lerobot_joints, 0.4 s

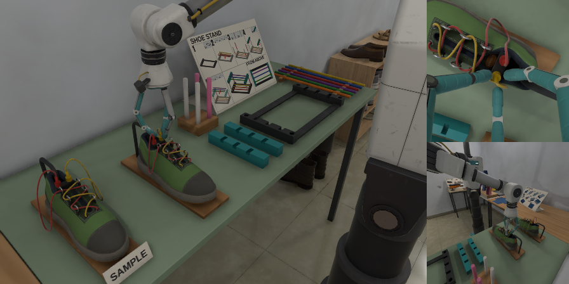R joints 91 25 -113 97 88 -68 82, 585 -59 935, 1 0 -100, 98 -18 1, 18, tips 0 -15 199, 14 8 199, -14 7 199. Torso joints 479. Camera -10 487 1419, 51 -67 -54, -80 -61 1
{"j1.pos": 91.4, "j2.pos": 24.9, "j3.pos": -112.9, "j4.pos": 96.5, "j5.pos": 88.0, "j6.pos": -67.5, "j7.pos": 81.9, "grip.pos": 10, "thumb_x.pos": 0.0, "thumb_y.pos": -15.3, "thumb_z.pos": 199.5, "index_x.pos": 13.6, "index_y.pos": 7.9, "index_z.pos": 199.3, "middle_x.pos": -13.6, "middle_y.pos": 7.4, "middle_z.pos": 199.4, "t1.pos": 478.7}

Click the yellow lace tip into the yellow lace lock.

{"j1.pos": 91.7, "j2.pos": 25.1, "j3.pos": -112.8, "j4.pos": 97.1, "j5.pos": 88.0, "j6.pos": -67.8, "j7.pos": 82.3, "grip.pos": 10, "thumb_x.pos": 0.0, "thumb_y.pos": -15.8, "thumb_z.pos": 199.6, "index_x.pos": 13.6, "index_y.pos": 7.7, "index_z.pos": 199.3, "middle_x.pos": -13.9, "middle_y.pos": 7.3, "middle_z.pos": 199.5, "t1.pos": 478.7}
